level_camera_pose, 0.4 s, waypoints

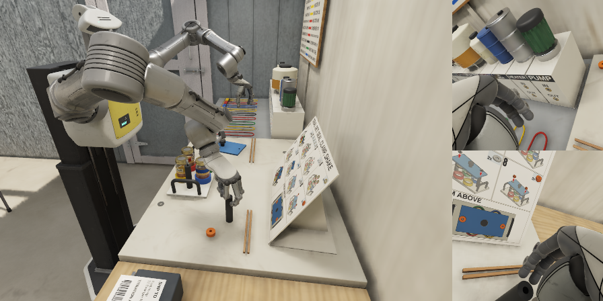R -3 484 618, 0 100 0, 67 0 -74, 36, tips 14 24 134, 26 76 135, 7 77 135, -11 44 71. L 88 366 1248, 0 100 -1, -74 0 -67, 61, tips 12 -12 134, 25 -89 136, 6 -89 135, -11 -43 71. Base. Camera 583, -1 46 89, 100 2 0
R499621404500600500567500426036t500500500i500500500m500500500r500500500 L522592562500600499426500433061t500500500i500500500m500500500r500500500 B500500500

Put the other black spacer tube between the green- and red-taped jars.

R499625405500600500567500426024t501504500i500492500m500492500 L522592562500600499426499433061r500500499
